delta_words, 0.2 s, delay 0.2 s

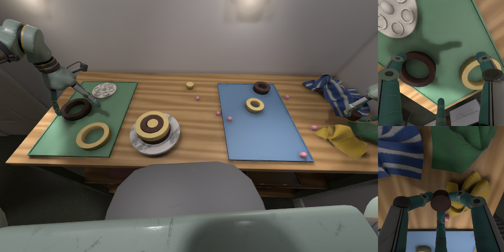R 677 427 366, 0 100 0, -53 0 -85, 34, tips 0 -25 146, 22 12 146, -22 12 146. L -459 410 422, 1 100 -1, 98 -1 -20, 142, tips 0 82 147, 71 -41 147, -71 -41 147. Base. Camera 509, 0 81 58, 100 0 0

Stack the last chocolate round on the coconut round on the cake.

R right 0 close 15t500514494i482490491m517490492 L left 74 down 28 away 27 tipaway 0t500501499i500500500m500500500
